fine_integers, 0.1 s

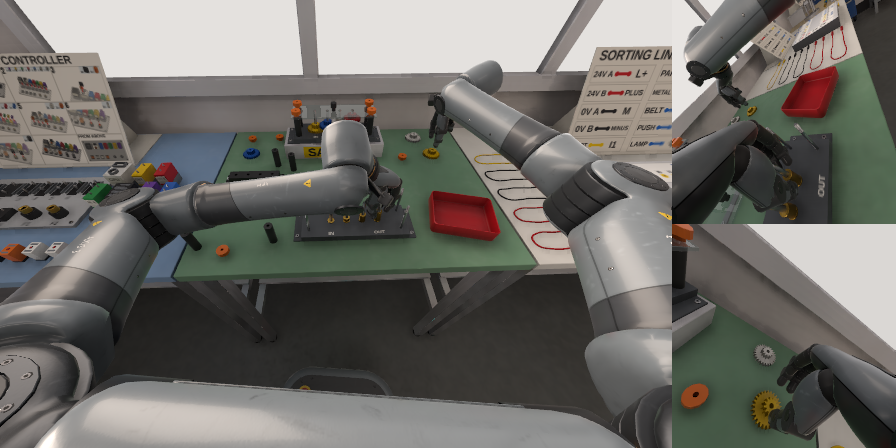R 807 -276 862, -1 0 -100, 100 -10 -1, 33, tips 16 23 124, 26 72 125, 6 72 124, -13 40 67. L 491 -77 858, 0 1 -100, -70 71 0, 21, tips 17 -28 124, 25 -65 125, 6 -66 125, -13 -40 66. Base. Camera 126 4 1251, 62 4 -78, 6 -100 0
80652,-27603,86171,-23272,-21066,99,3256,1647,2262,12354,2577,7158,12450,560,7178,12448,-1312,4040,6656,49119,-7738,85807,-11932,29029,74,2135,1683,-2776,12363,2519,-6549,12481,560,-6574,12494,-1311,-4017,6602,0,0,0

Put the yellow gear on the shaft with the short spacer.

80628,-27594,86156,-23273,-21066,100,3278,1653,2241,12356,2621,7158,12449,560,7182,12444,-1326,4030,6627,49036,-7760,89185,-11935,29031,76,2166,1696,-2744,12364,2572,-6552,12481,560,-6582,12491,-1328,-4006,6604,0,1,3
